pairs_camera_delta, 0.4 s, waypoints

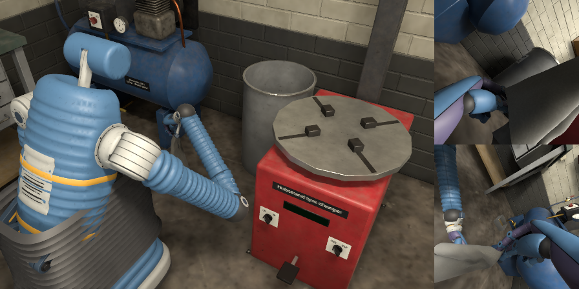R -213 -54 1903, 10 52 85, -88 -36 33, 0, tips 9 38 143, 25 39 142, 7 48 145, -9 36 57. L -181 133 2064, 94 1 -35, -28 60 -75, 0, tips 13 -34 143, 25 -42 142, 6 -43 141, -9 -36 57. Camera 1584, -1 -78 -62

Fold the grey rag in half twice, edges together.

R: position x=+10 y=+6 z=-1 rotation rx=+0.0 ry=+6.8 rz=+5.6 grip=+1 thumb thumb_x=+9 thumb_y=+41 thumb_z=-11 index index_x=-8 index_y=-15 index_z=-10 middle middle_x=-3 middle_y=-25 middle_z=-15 ring ring_x=+0 ring_y=-1 ring_z=+0 | L: position x=-20 y=-16 z=+13 rotation rx=+2.3 ry=+7.4 rz=+9.9 thumb thumb_x=+6 thumb_y=-44 thumb_z=-11 index index_x=-8 index_y=+18 index_z=-11 middle middle_x=-1 middle_y=+20 middle_z=-12 ring ring_x=+0 ring_y=+0 ring_z=+0
